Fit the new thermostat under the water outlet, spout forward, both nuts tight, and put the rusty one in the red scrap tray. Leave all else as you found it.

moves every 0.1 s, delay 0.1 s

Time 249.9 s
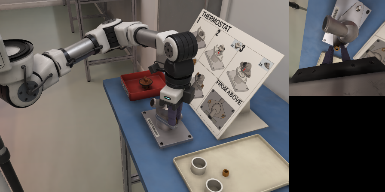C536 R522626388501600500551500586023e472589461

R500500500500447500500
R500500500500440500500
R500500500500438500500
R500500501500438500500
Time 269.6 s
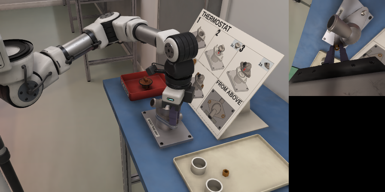C536 R522626388500600500544500590017e470583461

hold
R500500500500501500500
hold
hold
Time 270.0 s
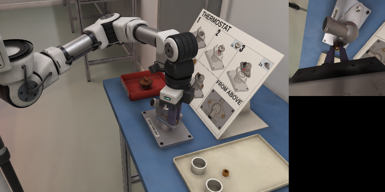C536 R522626388500600500551500586016e471584461

hold
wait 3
R500500500500500500515
R500500500500500500507
hold
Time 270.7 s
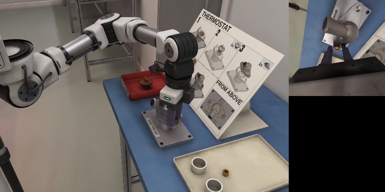C536 R522626388500600500551500586031e471584461

R500500500500500500494
hold
hold
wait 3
R500500500500487500500
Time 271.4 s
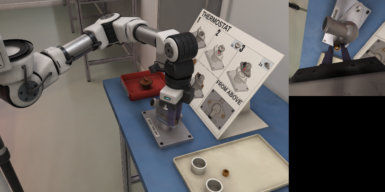C536 R522626388500600500551500586025e471584461

R500500500500463500500
R500500500500445500500
R500500500500439500500
R501500500500439500500
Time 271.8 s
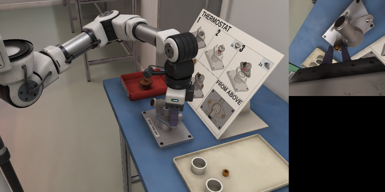C536 R522626388500600500508500600025e470581461

R500500501500439500500
R500499501500438500500
R500500500500438500500
R500500499500439500500
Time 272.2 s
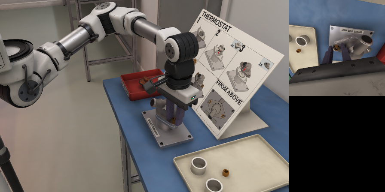C536 R522626389500600501427499568025e468574460

R500500499500439500500
R500499500500439499500
R500500500500439499500
R500500500500438500500
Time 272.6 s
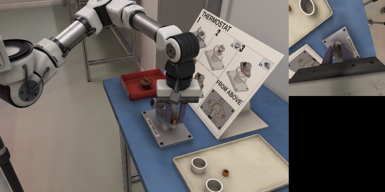C536 R522626388500600501403500475025e465564458

R500500500500438500500
R500500501500452500500
R500500500500476500500
R500500500
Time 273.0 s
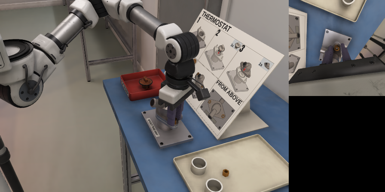C536 R522626388499600500444500417025e463558456

hold
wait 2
R500500500500500500494
hold
hold
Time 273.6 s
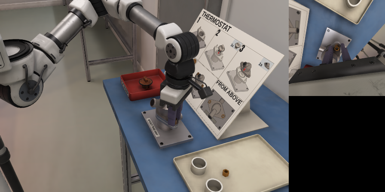C536 R522626388499600500449500414025e463557455

hold
R500500500500500500494
hold
R500500500500500500494
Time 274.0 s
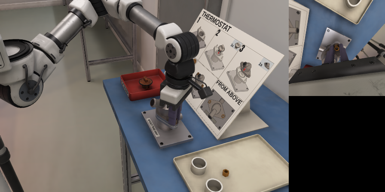C536 R522626388499600500449500414016e463557455

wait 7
R500500500500509500500
R500500500500525500500
R500500500500537500500
R500500500500541500500
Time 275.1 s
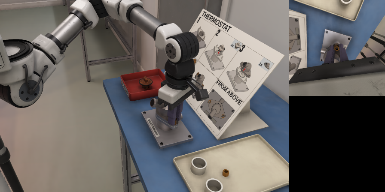C536 R522626388500600500430500428016e463559456

R500500500499540500504
R500500500500540500504
R500500500500541500504
R500500500500542500500
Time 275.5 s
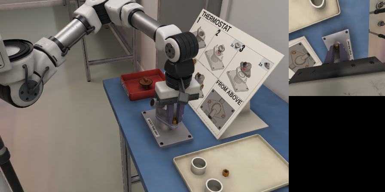C536 R522626388500600500401500487017e466567459

R500500500500541500504
R500501500500541501500
R500500500500493500500
R500500500500476500504
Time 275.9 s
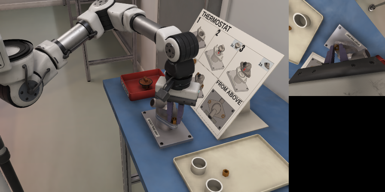C536 R522626389500600500402500522016e467570460

hold
hold
hold
R500500500500500500514
R500500500500500500508
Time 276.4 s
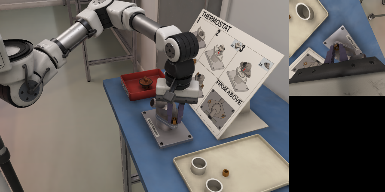C536 R522626389500600500401500511016e466569459

hold
hold
hold
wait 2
R500500500500490500500
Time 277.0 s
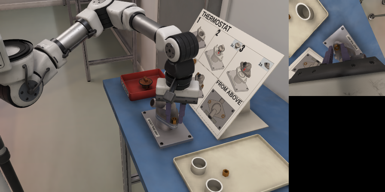C536 R522626389500600500401500511024e466569459

R500500500500471500500
R500500500500457500500
R500500500500453500500
R500500500500463500500
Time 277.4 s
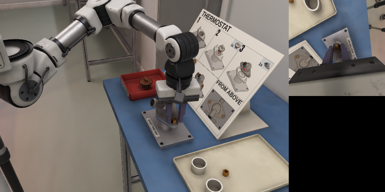C536 R522626389500600500403500476024e465566458

R500500500500481500500
hold
hold
hold
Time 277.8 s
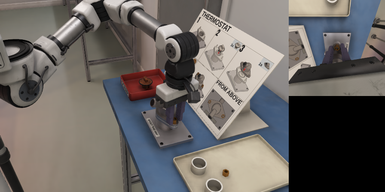C536 R522626389500600500417500444024e464563457

hold
R500500500500500500476
hold
hold
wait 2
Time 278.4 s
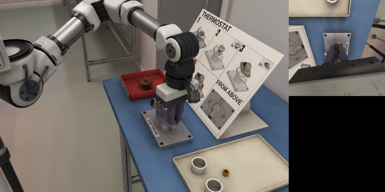C536 R522626388500600500417500445015e464563457

R501500500
hold
hold
R500500500
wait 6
R500500500500503500500
R500500500500507500500
R500500500500510500500
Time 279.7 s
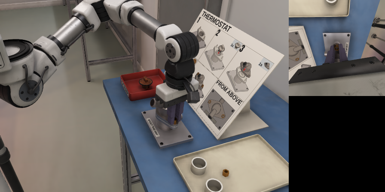C536 R522626388499600500416500446014e465563457

R500500500500512500500
R500500500500512500500
R500500500500509500500
R500500500500506500500
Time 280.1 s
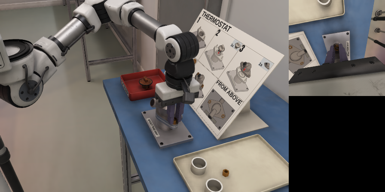C536 R522626388499600500408500460014e465565458

R500500500500505500500
R500500500500505500500
R500500500500498500500
hold
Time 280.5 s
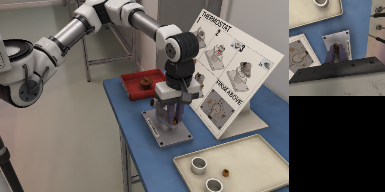C536 R522626388500600500407500463015e465565458

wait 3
R500500500500501500514
R500500500500501500509
hold
hold
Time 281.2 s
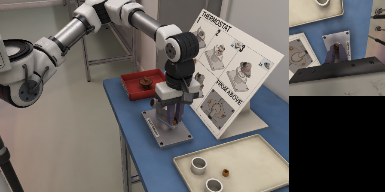C536 R522626388500600500408500462023e465565458

hold
hold
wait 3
R500493500e502507502
R500487500e503511503
